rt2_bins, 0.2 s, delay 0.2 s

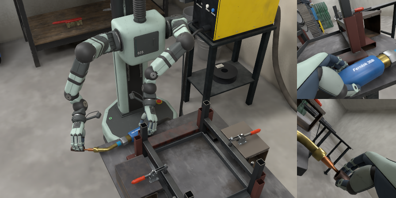R 487 -501 709, 55 -15 -82, 69 -47 55, 16, tips 11 24 104, 17 52 106, 4 53 105, -11 52 102. L 522 -211 717, 15 -55 -82, -99 -15 -8, 36, tips 13 -14 105, 17 -62 105, 3 -62 105, -11 -60 102. Camera 1504 -649 1875, -67 32 -67, 44 90 -1

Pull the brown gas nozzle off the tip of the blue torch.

0 128 128 128 128 128 128 252 128 128 128 128 128 128 128 128 128 128 128 128 128 128 128 128 128 128 187 128 128 128 128 128 128 128 128 128 128 128 128
